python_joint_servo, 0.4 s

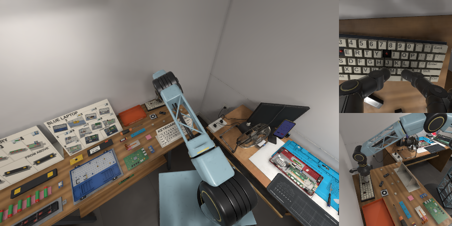R joints -22 73 -19 54 17 55 74, 930 191 54, 3 -7 -100, 38 -92 8, 20, tips 0 -22 175, 30 125 157, 0 22 178, -30 120 161. Torso joints 630. Camera 15 197 957, 63 -5 -77, -8 -100 0
arm.servo_j([-0.383, 1.281, -0.333, 0.934, 0.296, 0.957, 1.291])
arm.gripper.move(0.020)
arm.move_thumb(0.000, -0.022, 0.175)
arm.move_index(0.030, 0.125, 0.157)
arm.move_middle(0.000, 0.022, 0.178)
arm.move_ring(-0.030, 0.120, 0.161)
torso.move(0.630)

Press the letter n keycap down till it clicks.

arm.servo_j([-0.389, 1.267, -0.340, 0.941, 0.288, 0.967, 1.296])
arm.gripper.move(0.024)
arm.move_thumb(0.000, -0.025, 0.177)
arm.move_index(0.030, 0.124, 0.157)
arm.move_middle(0.000, 0.021, 0.178)
arm.move_ring(-0.030, 0.124, 0.157)
